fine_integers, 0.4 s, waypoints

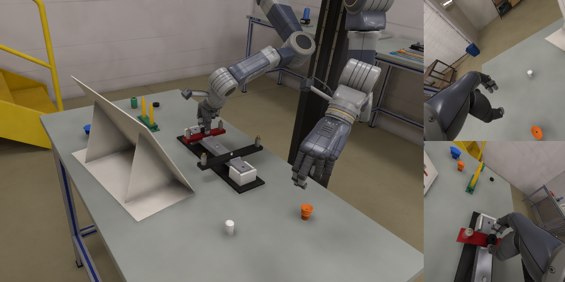R 381 -82 81, 0 0 -100, -30 -95 0, 20, tips 13 28 124, 24 63 125, 5 62 125, -10 43 56, -22 42 51. L 421 399 195, 0 0 -100, -97 -24 0, 44, tips 15 -17 124, 23 -76 126, 6 -76 125, -10 -40 66, -21 -39 59. Base. Camera 962 791 635, -50 -71 -50, -83 55 5
38078,-8153,8110,31026,-4717,11,1996,1291,2791,12398,2356,6349,12496,546,6225,12516,-988,4317,5583,-2213,4208,5103,42081,39859,19487,24728,-19339,33,4402,1536,-1722,12448,2341,-7643,12588,580,-7603,12502,-996,-3994,6580,-2114,-3898,5925,0,0,0

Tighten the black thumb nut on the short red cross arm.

38157,-8180,8069,31203,-3109,3,2861,1256,2304,12429,2370,6853,12522,535,6706,12547,-997,4338,5562,-2147,4128,5068,42130,39862,19484,24733,-19343,24,4457,1550,-1776,12437,2386,-7683,12586,580,-7683,12499,-1000,-3999,6598,-2110,-3889,5849,8,-4,0
